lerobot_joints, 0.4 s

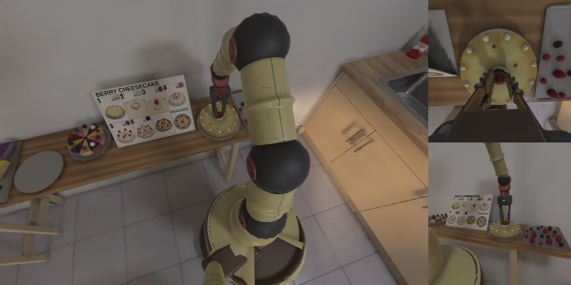R joints 18 16 32 90 0 41 -6, 567 -179 86, 0 0 -100, -22 -98 0, 29. Torso joints 250. Base. Camera 37 155 865, 43 -24 -87, -49 -87 0
{"j1.pos": 18.5, "j2.pos": 16.4, "j3.pos": 32.4, "j4.pos": 90.3, "j5.pos": -0.3, "j6.pos": 40.7, "j7.pos": -5.7, "grip.pos": 22, "t1.pos": 250.4, "forward.pos": 0.0, "left.pos": 0.0, "turn_left.pos": 0.0}

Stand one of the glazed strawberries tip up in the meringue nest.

{"j1.pos": 18.5, "j2.pos": 16.5, "j3.pos": 32.4, "j4.pos": 90.4, "j5.pos": -0.3, "j6.pos": 40.5, "j7.pos": -6.0, "grip.pos": 33, "t1.pos": 250.3, "forward.pos": -0.1, "left.pos": -0.2, "turn_left.pos": 0.0}
